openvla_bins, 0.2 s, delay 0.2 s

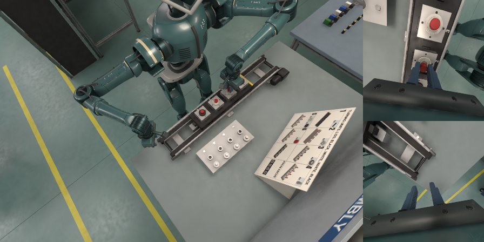R -132 94 931, 13 38 92, -1 93 -38, 32. L 258 -175 1035, 13 38 92, -62 -69 37, 19. Base. Camera 1943, -13 -38 -92

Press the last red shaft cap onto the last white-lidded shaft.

128 128 128 128 128 128 74 129 129 131 128 128 128 19 128 128 128
